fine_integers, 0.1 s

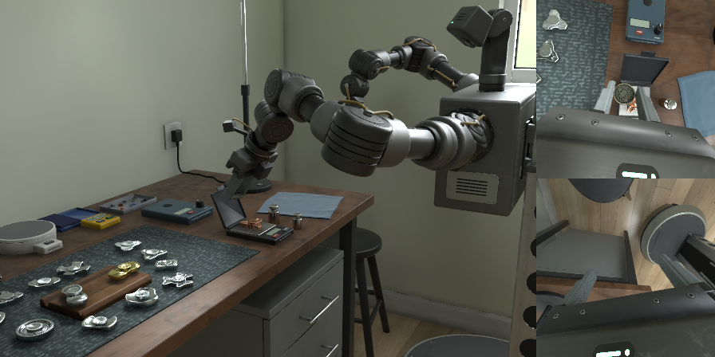R 488 -167 84, -8 18 -98, -92 -40 0, 110. L 502 490 116, 54 -8 -84, -13 -99 1, 37. Camera -218 1529 482, 50 -82 -26, -86 -52 -2
48775,-16668,8373,-25263,16592,2561,11000,50208,48956,11585,29634,-1961,8818,3672

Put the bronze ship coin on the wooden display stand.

48789,-16688,8362,-25265,16591,2561,11000,50548,54432,11556,30222,735,9144,3205
